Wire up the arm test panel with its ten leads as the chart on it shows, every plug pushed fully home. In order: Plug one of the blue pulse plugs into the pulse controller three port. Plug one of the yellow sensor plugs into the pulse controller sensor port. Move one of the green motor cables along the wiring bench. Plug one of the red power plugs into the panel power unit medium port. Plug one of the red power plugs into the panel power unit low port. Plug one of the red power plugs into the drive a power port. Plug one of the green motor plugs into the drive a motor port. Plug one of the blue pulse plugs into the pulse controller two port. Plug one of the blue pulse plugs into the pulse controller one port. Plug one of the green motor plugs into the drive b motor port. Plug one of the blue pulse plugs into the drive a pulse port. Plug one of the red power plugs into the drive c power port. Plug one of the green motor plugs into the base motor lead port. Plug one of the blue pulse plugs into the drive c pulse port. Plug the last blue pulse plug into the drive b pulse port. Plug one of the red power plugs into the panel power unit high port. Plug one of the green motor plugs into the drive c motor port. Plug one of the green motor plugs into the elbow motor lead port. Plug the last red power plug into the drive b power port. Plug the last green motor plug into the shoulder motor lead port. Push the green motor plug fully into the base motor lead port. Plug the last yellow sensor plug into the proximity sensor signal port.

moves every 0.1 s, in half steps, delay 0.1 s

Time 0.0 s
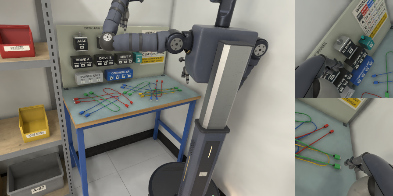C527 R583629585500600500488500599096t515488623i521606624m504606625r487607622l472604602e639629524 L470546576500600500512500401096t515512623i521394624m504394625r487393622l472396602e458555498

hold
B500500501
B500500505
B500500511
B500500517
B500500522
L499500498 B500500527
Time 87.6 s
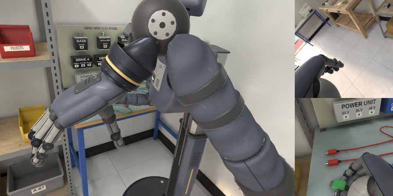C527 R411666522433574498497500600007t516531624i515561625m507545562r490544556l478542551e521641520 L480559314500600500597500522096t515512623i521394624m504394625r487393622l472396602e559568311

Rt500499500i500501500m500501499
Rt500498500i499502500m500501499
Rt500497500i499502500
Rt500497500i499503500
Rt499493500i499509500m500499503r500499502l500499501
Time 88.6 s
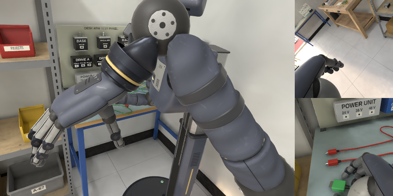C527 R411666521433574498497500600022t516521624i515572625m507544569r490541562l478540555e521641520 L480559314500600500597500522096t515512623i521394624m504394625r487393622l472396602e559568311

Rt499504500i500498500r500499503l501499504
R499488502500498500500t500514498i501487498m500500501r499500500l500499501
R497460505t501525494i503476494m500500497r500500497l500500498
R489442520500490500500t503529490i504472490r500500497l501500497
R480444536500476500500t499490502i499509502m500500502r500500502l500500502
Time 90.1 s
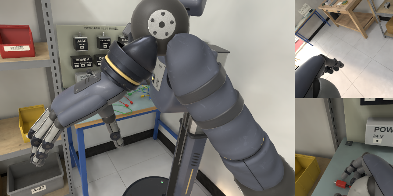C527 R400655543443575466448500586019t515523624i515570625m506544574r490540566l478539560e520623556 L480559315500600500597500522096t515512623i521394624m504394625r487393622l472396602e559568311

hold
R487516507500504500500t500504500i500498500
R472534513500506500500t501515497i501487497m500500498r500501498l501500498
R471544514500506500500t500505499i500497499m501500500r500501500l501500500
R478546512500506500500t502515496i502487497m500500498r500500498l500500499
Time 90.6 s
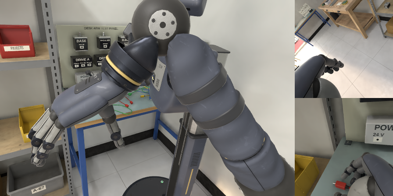C527 R397659545442575467451500587007t515531623i516564624m506544573r490540565l479539559e516626553 L480559315500600500597500522096t515512623i521394624m504394625r487393622l472396602e559568311

R488538509t500494502i499505502m500500501r500500501l500500501
R495526505500502500500
R501516502t499490502i498508502
R500506500m500500501
Rt498496500
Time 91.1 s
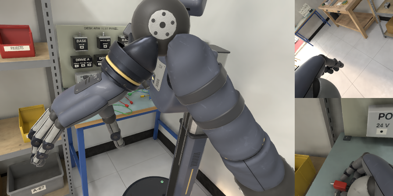C527 R394666547441574469453500588011t516529624i515566625m506544574r490541566l479539559e515628550 L480559314500600500597500522096t515512623i521394624m504394625r487393622l472396602e559568311

hold
Rt499503501i500498501
Ri500497500
Rt499504500i500496500
Rt498507500i500493500
Rt498507499
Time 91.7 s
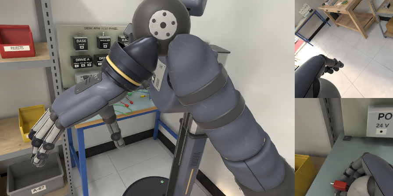C527 R395666547441574469453500588008t517530625i515563625m506544574r490541566l479539559e515628550 L480559314500600500597500522096t515512623i521394624m504394625r487393622l472396602e559568311

Ri500494500
Rt499504499i501492499
Rt500509497i502489496m500500499
Rt502524490i505475488m500500497r500500498l500501498
Rt504538481i508464479r500500497l501500497
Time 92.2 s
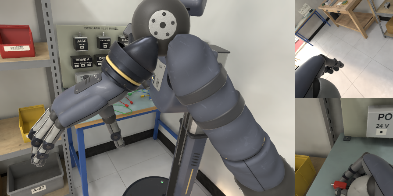C527 R394666547441574469453499588002t516534625i516558626m506544574r490541566l479539559e515628550 L480559314500600500597500522096t515512623i521394624m504394625r487393622l472396602e559568311

Rt504541478i508462477m500500497l501500497
Rt504540478m500500497r500500497l501500498
Rm500500497r500500497l500500498
R500500500500502500500m500500497l500500498
R500478500500510500500t504539479m500500497r500500497l500500498e497502497
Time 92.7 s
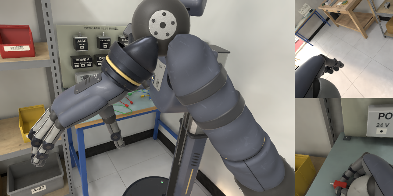C527 R394666547441574469453500588000t517536624i516558625m506544569r490540561l479539555e515628549 L480559314500600500597500522096t515512623i521394624m504394625r487393622l472396602e559568311

R499450498500518500500
R500430500500526500500t504535482i507465480m500500497r500501497l500501498
R503426503500532500500t503532485i506468483m500500497l500501498
R508438506499536498500t504535482i507465480
R515454511499538498500t504539479i508462477m500501498r499501498l500501499e474516472
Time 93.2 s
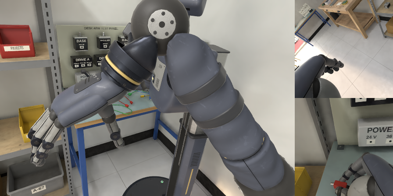C527 R395651548436574482473500596000t516536624i516558626m506544565r490541558l479540552e511632543 L480559314500600500597500522096t515512623i521394624m504394625r487393622l472396602e559568311

R521476517501538498500m500501498l500501499e481514474
R524490523501538498500e486514471
R527498524499538498500t505538479r500502499l500501499e488512468
R525498525499538498500e484510471
R527500524499538498500t505536481i508464479
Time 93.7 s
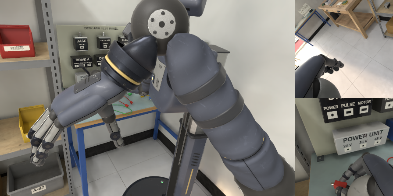C527 R401647554435576505508500600001t516536624i516558625m506545563r490543556l478542551e506635536 L480559315500600500597500522096t515512623i521394624m504394625r487393622l472396602e559568311

R527500524499538498500t505537480i508463478
R525500525501538498500t505538479i509462477
R523500525501538498500
R525500525499536498500t504536481i508464479
R525498525498536499500t503529487i506471485m500500499r500500499e474500486
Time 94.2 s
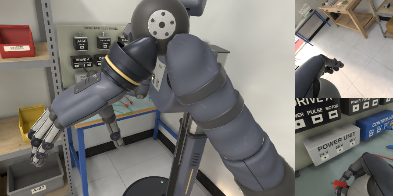C527 R408647561442577527542500591001t517536624i516558625m506545563r490543556l478542551e501637529 L480559315500600500597500522096t515512623i521394624m504394625r487393622l472396602e559568311

R525496526499538498500t501521492i504478491m500501498l500500499e470496489
R524496529499538498500t501518493i503481492m500500499e467500476
R519502534499538498500e462502456
R511508543498538499500m500499501r500500501l501500501e452498450
R497514559499534498500t502521492i504479491m500500501e442488459
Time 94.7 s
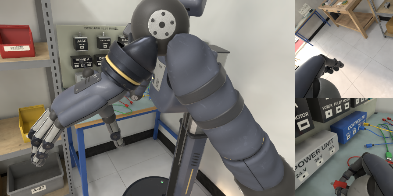C527 R415647570456578544571500571001t516535624i516558626m507545562r490543555l478542550e491636521 L480559315500600500597500522096t515512623i521394624m504394625r487393622l472396602e559568311

R485520570499530498500t502520493i504480492e438478483
R483520562499522498500t502523491i504477490
R487516547500516500500t503527488i505473487
R493510529t503531486i503469484
R496504516500504500500t504530487i504470485
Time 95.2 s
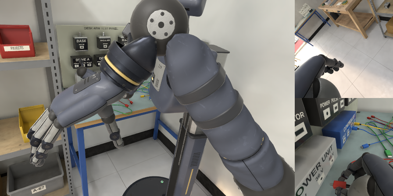C527 R412651586467579552585500553001t516535624i517558626m507545562r490543556l478542551e480631520 L480559315500600500597500522096t515512623i521394624m504394625r487393622l472396602e559568311

R496502509t504526489i505474488
R496502507501502502500t503519493i504481492
hold
R501500502t502519493
Ri498480491
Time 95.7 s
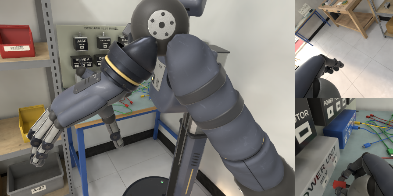C527 R411652588467578553586501552001t516535624i522558626m507545562r490543556l478542551e478630521 L480559315500600500597500522096t515512623i521394624m504394625r487393622l472396602e559568311

hold
Rt506519493
Ri503481493
hold
hold
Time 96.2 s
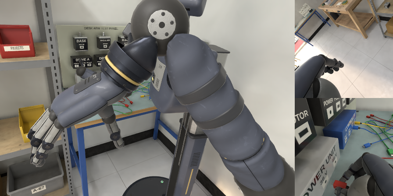C527 R411652588467578553585501552002t518535624i516558626m507545562r490543556l478542551e479630521 L480559315500600500597500522096t515512623i521394624m504394625r487393622l472396602e559568311

Rt501519493i504481492
hold
R496500501502498499500
R493500504502494499500
R492498508502494499500
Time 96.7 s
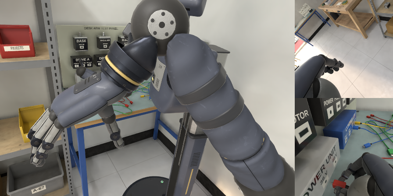C527 R411652588467578553585500553001t519535624i519558626m507545562r490543556l478542551e479630521 L480559315500600500597500522096t515512623i521394624m504394625r487393622l472396602e559568311

R493498512
R493498512
R493498512
R494498510t502521492i501477490
Rt504525490i502473487
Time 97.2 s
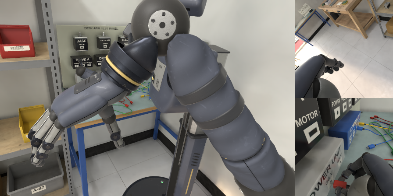C527 R409651590466578553584499554001t516536624i519559626m507545562r490543556l478542551e477629523 L480559314500600500597500522096t515512623i521394624m504394625r487393622l472396602e559568311

Rt506529487i504469484
Rt507533484i506466482
Rt509537480i508463478
Rt509539479i509462477
R502502499
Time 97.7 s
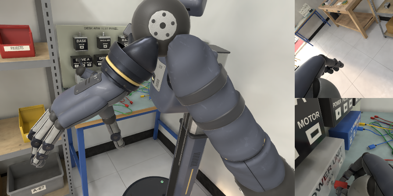C527 R409651590466578553584500555001t516536624i516558626m507545562r490543556l478542551e477629523 L480559314500600500597500522096t515512623i521394624m504394625r487393622l472396602e559568311

R510502489t508538479
R509502487t507537479
R506500490t502530486i507468484r500500499
Rt498521492i505475489m500500499r499501498l500500499
Rt495515495i504480492r499501499
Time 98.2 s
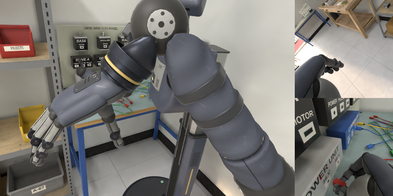C527 R410652588466578553584499555000t523537624i516558626m507545562r490543556l478542551e479631521 L480559315500600500597500522096t515512623i521394624m504394625r487393622l472396602e559568311

Rt495516494
R499500502498494501500r500500501l500500501
R499502504498484499500
R500502506498478499500t502518494i499479491m500500501
R501502504496478499500
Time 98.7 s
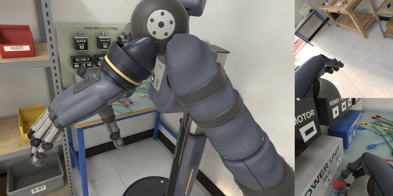C527 R410652588463578549579500561001t515536624i521558626m507545562r490544556l477542551e482632522 L480559315500600500597500522096t515512623i521394624m504394625r487393622l472396602e559568311

R500502506496484501500t505518493
R496500507i503481492
R494500510
R493500512
hold
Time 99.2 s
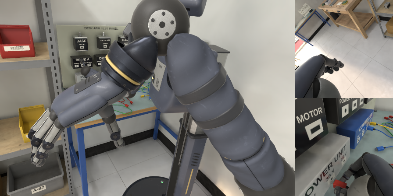C527 R409652590458579544573501568002t518535624i516558625m507545562r490544556l477542551e484632524 L480559314500600500597500522096t515512623i521394624m504394625r487393622l472396602e559568311

R496498507t502522492i504478491
Rt503526489i505474488
Rt503530487i506470485
Rt505534483i507466481
Rt505538480i508463477
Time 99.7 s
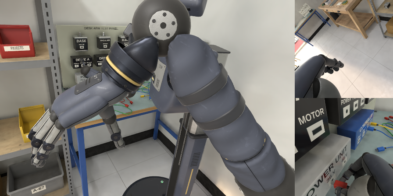C527 R409652590458579544573501568001t517535624i516558626m507545562r490544556l477542551e484632524 L480559314500600500597500522096t515512623i521394624m504394625r487393622l472396602e559568311

R499502498t506539479i509462476
R507500488t506538479
R509502487i509463477
R506500492t502531486i506469484r500500499
Rt500523491i505476489m500500499l500500499
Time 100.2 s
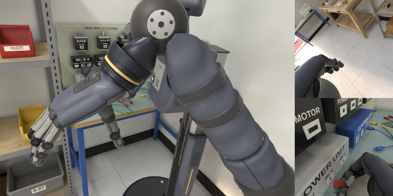C527 R410652588458579544573501568000t520536624i516558625m507545562r490544556l477542551e485633523 L480559315500600500597500522096t515512623i521394624m504394625r487393622l472396602e559568311

Rt499518494i504481492
Rl501500500
Rt499519493i503481492
hold
hold
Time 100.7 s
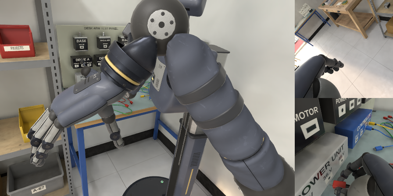C527 R410652588458579544573501568002t516535625i519558626m507545561r490544555l478542550e485633522 L480559315500600500597500522096t515512623i521394624m504394625r487393622l472396602e559568311

Rt504520493m500500501r500500501
hold
hold
hold
hold
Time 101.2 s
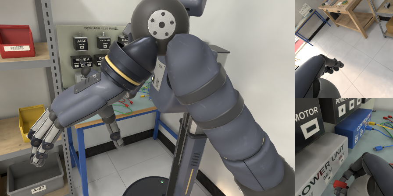C527 R410652588458579544573501568002t518535625i516558625m507545562r490544556l478542551e485633522 L480559315500600500597500522096t515512623i521394624m504394625r487393622l472396602e559568311

hold
hold
hold
Rt500520493
R500500500499504498500
R499498502499514498500
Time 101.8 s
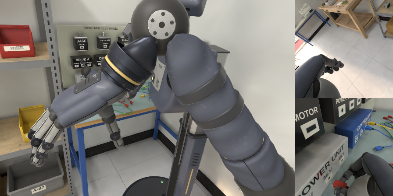C527 R410652588459580544574501567002t517535625i516558625m507545562r490544556l478542551e485633522 L480559315500600500597500522096t515512623i521394624m504394625r487393622l472396602e559568311

R497498503499524496500
R495498503499528496500
R495498503497526497500
R495498505498516499500
R496500509
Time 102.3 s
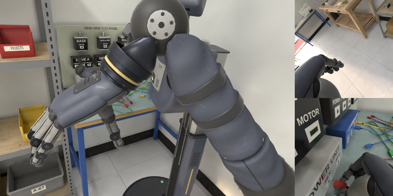C527 R410652589471581551586500550002t517535625i516558625m507545562r490544556l478542551e474628522 L480559314500600500597500522096t515512623i521394624m504394625r487393622l472396602e559568311

R497500511
R497500511
Rt503523491i504478491
Rt505527488i505474488
Rt506530486i506471485
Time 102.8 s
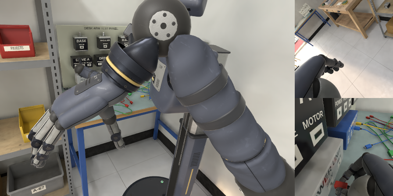C527 R409652591471581551587500550001t515535624i516558626m507545562r490544556l478542551e474627522 L480559314500600500597500522096t515512623i521394624m504394625r487393622l472396602e559568311

Rt506533484i507467482
R499502502t507538479i509462477
R504502493
R509504485
R507504488t506534482i508465480r500500499
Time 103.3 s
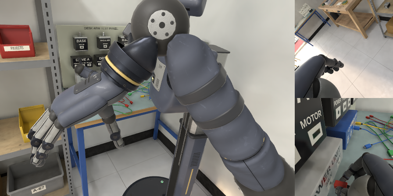C527 R410652589471581551587500550000t517536624i516558626m507545562r490544556l478542551e475628521 L480559315500600500597500522096t515512623i521394624m504394625r487393622l472396602e559568311

Rt504526488i506471486m500500499l500500499
Rt502518493i504479491
Ri504480492
R500500500
Rm500500501l501500501
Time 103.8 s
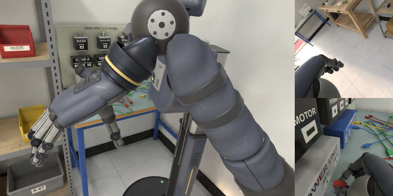C527 R410652589471581551586500550001t518535624i520558626m507545561r490543555l478542550e475628521 L480559315500600500597500522096t515512623i521394624m504394625r487393622l472396602e559568311

hold
hold
Rt503518494i498479491
hold
Rt505519493
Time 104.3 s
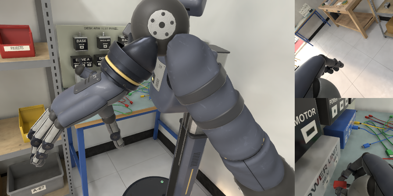C527 R411652589471581551586500550002t517535624i516558625m507545562r490544555l478542551e475628521 L480559315500600500597500522096t515512623i521394624m504394625r487393622l472396602e559568311

Ri503481493
hold
hold
R497498503502492501500t500519493e515506509
R495498505505484503500
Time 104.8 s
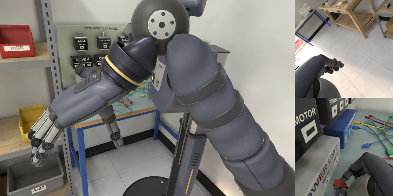C527 R410652589469581550585500552001t520535624i516558626m507545562r490544555l478542551e476629522 L480559314500600500597500522096t515512623i521394624m504394625r487393622l472396602e559568311

R496498507
R496500507501496502500
R492500510500498500500
R492498510
R494498508t499521492i504478490
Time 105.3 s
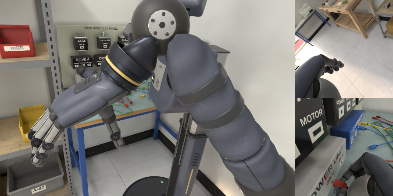C527 R409652590466580550582500557001t519535624i516558626m507545562r490544555l478542551e477629523 L480559314500600500597500522096t515512623i521394624m504394625r487393622l472396602e559568311

Rt500524490i505474488
Rt501528488i506470485
Rt502531485i505466481
Rt503535482i507464479
Rt504538479i509461476
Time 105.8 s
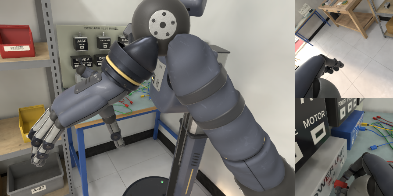C527 R409652591466580550582500557001t518536624i516558626m507545562r490544555l478542551e477629523 L480559314500600500597500522096t515512623i521394624m504394625r487393622l472396602e559568311

R495500503501502502500
R489502507501506502500
R486502510500508500500
R485502514500508500500
R486504516t504535481i509460475
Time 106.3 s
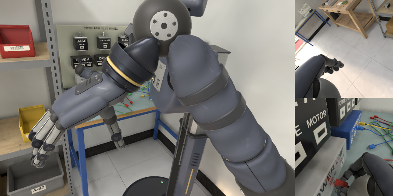C527 R408652591469580552585500552000t517538623i515560626m507545562r490544555l478542551e474627524 L481559314500600500597500522096t515512623i521394624m504394625r487393622l472396602e559568311

R486502518
R486500516500504500500
R484502517502508501500
R484502517502510501500t505535480
R486502516501512502500
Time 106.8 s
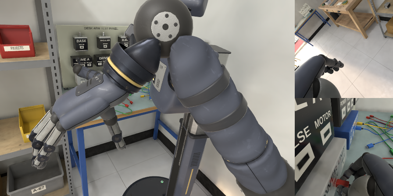C527 R407652592472580554589499547000t514540622i515562626m507545562r490544555l478542551e470624524 L481559314500600500597500522096t515512623i521394624m504394625r487393622l472396602e559568311

R488504516501510502500
hold
hold
R498502507t505525488i507465484
R504502499t502509497i502487497
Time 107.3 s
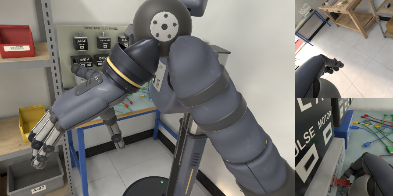C527 R406652592475580555591500542000t514541622i515563626m507545562r490544555l478542551e468622524 L481559314500600500597500522096t515512623i521394624m504394625r487393622l472396602e559568311

R504502499t499500500i500501500
R503500497t499499499i499503500
R514486482499494498500t499498499i499504499
R525472462499486498500t499498499i499504499
R539464451500476500500t501490501i500505499m500499505r500498504l500498504
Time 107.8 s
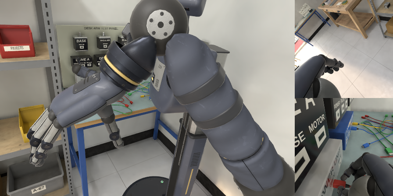C527 R409649588472580553588500547003t513538622i515567626m507545562r490544555l478542551e473627521 L480559315500600500597500522096t515512623i521394624m504394625r487393622l472396602e559568311

R549466450501468502500t501490502i500502500m500499504l500499503e577552463
R547480465502464501500i500499500m500498508r500498507l501498506e579546469
R541496481502464499500t501496501m500498505r500499503l500499502
R535502491502462499500t501498501m500498504l501498503e584528513
R533504491502462499500m499500502r500500502l501499503e589522524
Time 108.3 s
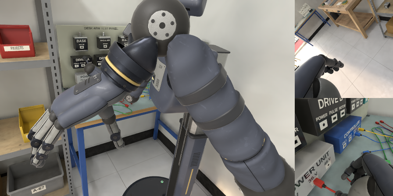C527 R420644579455579542568500573013t515527624i515568626m507542571r490541562l478539556e495638517 L480559314500600500597500522096t515512623i521394624m504394625r487393622l472396602e559568311

R535504491500462500500m499500502e588516522
R537504492501462502500r500500502
R537506492501464502500i500499500m500501502r500500502l500500501
R535506491500464500500
R532506490500462500500
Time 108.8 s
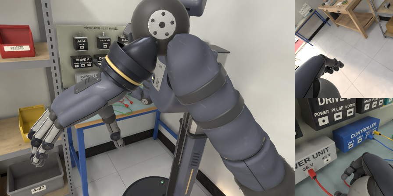C527 R429645576443579524539499592013t515527624i515568626m506543573r490541565l479539559e518641522 L480559314500600500597500522096t515512623i521394624m504394625r487393622l472396602e559568311

R533506491501462502500m500501501r500499501e591488524
R535504493501462502500m500501501e592480528
R533502493501462502500e588474529
R533504493500462500500e586468529
R533506493498462501500e585460532
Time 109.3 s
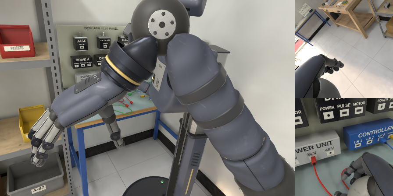C527 R438647573438578503504499600014t515527624i515567626m506544574r490540566l479539559e542635529 L480559315500600500597500522096t515512623i521394624m504394625r487393622l472396602e559568311

R534506495499464502500e579458525
R534504495501464502500e574456522
R533506493501462502500
R531506494500462500500
R533506493498462501500
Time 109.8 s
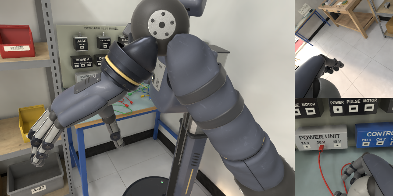C527 R447648570440578481469499595014t515527624i515567626m506544574r490540566l479539559e562621538 L480559314500600500597500522096t515512623i521394624m504394625r487393622l472396602e559568311

R535506491498462501500
R535506491498462501500e546420544
R533506493499462502500e535426538
R531506492501462502500e524420545
R529506492500462500500e513418550
